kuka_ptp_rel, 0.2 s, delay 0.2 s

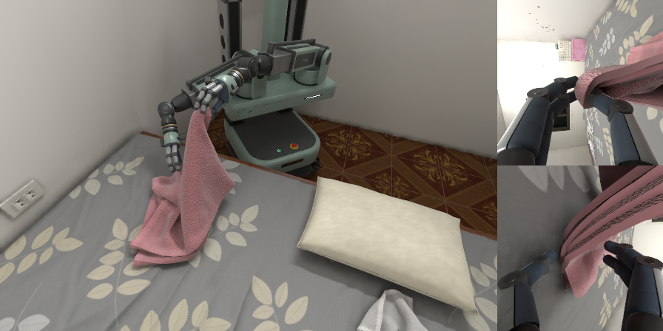R joints 75 80 11 57 -67 -78, 360 -603 58, 82 -9 -56, 54 -20 82, 69, tips 0 -44 146, 12 42 147, -12 42 147. L joints -60 103 124 -12 -22 11, 448 -491 358, 56 -82 -14, -8 12 -99, 0, tips 0 7 145, 12 -9 147, -12 -7 147. Torso joints 193. Camera 1068 -612 775, -63 28 -73, 39 92 1

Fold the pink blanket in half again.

R: PTP_REL {A1 0.04, A2 -0.10, A3 -0.5, A4 0.26, A5 0.16, A6 -0.06}
R: GRIP(70.1)
L: PTP_REL {A1 0.00, A2 0.08, A3 0.9, A4 0.55, A5 0.07, A6 -0.58}
